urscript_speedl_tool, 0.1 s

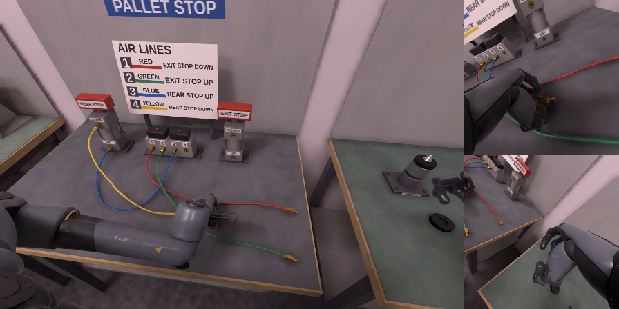R 428 349 205, 0 100 0, -21 0 98, 15, tips 17 24 108, 26 68 109, 6 44 75, -13 40 67. L -57 607 336, 19 98 2, 18 -2 -98, 4, tips 16 -31 108, 25 -57 109, 6 -45 63, -14 -43 56. Base. Head 14 44. Camera 618, 0 69 72, 100 0 0

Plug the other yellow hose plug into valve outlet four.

speedl(in_tool([0.000, 0.000, 0.000, 0.00, 0.00, 0.00]), a=5) # right
rq_move(215) # right
set_thumb([0.000, 0.000, 0.000]) # right
set_index([0.000, 0.000, 0.000]) # right
set_middle([0.000, 0.000, 0.000]) # right
set_ring([0.000, 0.000, 0.000]) # right
speedl(in_tool([-0.009, -0.024, -0.023, 0.04, -0.08, -0.14]), a=5) # left
rq_move(255) # left
set_thumb([0.000, 0.000, 0.000]) # left
set_index([0.000, 0.000, 0.000]) # left
set_middle([0.000, 0.000, 0.000]) # left
set_ring([0.000, 0.000, 0.000]) # left
set_base([0.000, 0.000, 0.00])
set_head([0.00, 0.00])
